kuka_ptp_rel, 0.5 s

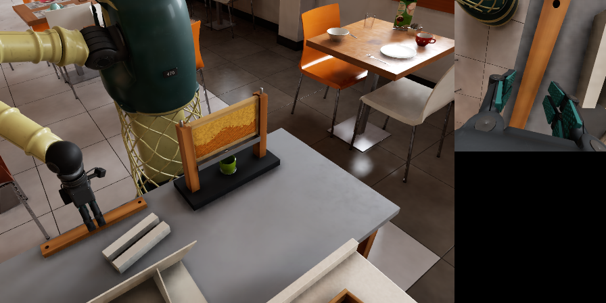R joints 145 64 14 120 98 60 126, 578 -451 54, 0 0 -100, 100 6 0, 64. Torso joints 604. Base. Camera 1356 -397 810, -68 37 -64, 51 86 -5

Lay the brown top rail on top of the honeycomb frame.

PTP_REL {A1 -3.81, A2 -0.84, A3 0.23, A4 -0.75, A5 -1.63, A6 -2.97, A7 0.80}
